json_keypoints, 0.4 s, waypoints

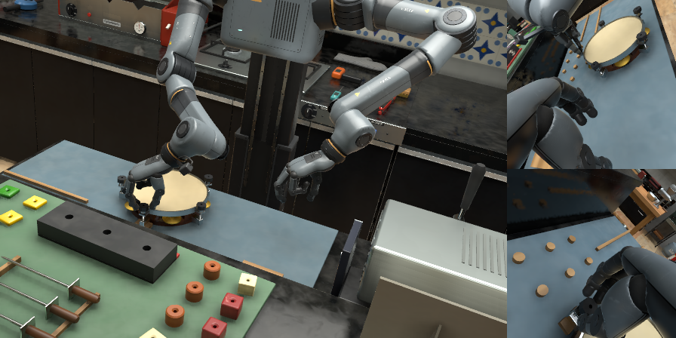R 596 -120 82, 0 0 -100, 29 -96 0, 22, tips 15 27 123, 25 65 124, 6 66 124, -13 42 57. L 456 224 141, 0 0 -100, -45 89 0, 55, tips 16 -11 123, 27 -83 125, 6 -83 125, -13 -40 66. Base. Camera 1590 373 815, -85 -20 -48, -30 94 14
{"right": {"points": [596.7, -120.3, 202.0, 590.2, -100.1, 82.0, 602.5, -140.1, 82.0], "thumb": [15.1, 27.2, 123.4], "index": [25.2, 65.4, 124.3], "middle": [5.6, 65.7, 124.5], "ring": [-13.5, 41.9, 56.9]}, "left": {"points": [456.8, 224.0, 260.6, 439.3, 258.1, 140.8, 473.1, 190.6, 140.4], "thumb": [16.5, -10.8, 123.2], "index": [26.8, -82.6, 124.8], "middle": [5.6, -82.9, 124.7], "ring": [-13.1, -40.4, 66.3]}, "base": [0.0, 0.0, 0.000]}

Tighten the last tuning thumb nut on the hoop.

{"right": {"points": [596.8, -120.0, 202.0, 574.0, -108.9, 82.3, 617.5, -130.6, 81.8], "thumb": [15.1, 23.6, 123.4], "index": [25.2, 67.8, 124.2], "middle": [5.6, 68.1, 123.5], "ring": [-13.3, 41.9, 57.2]}, "left": {"points": [455.4, 222.0, 261.0, 438.6, 257.0, 141.3, 471.8, 188.9, 140.8], "thumb": [16.6, -10.5, 123.2], "index": [26.7, -82.8, 124.8], "middle": [5.6, -82.9, 124.6], "ring": [-13.3, -40.7, 66.1]}, "base": [0.1, -0.1, -0.001]}
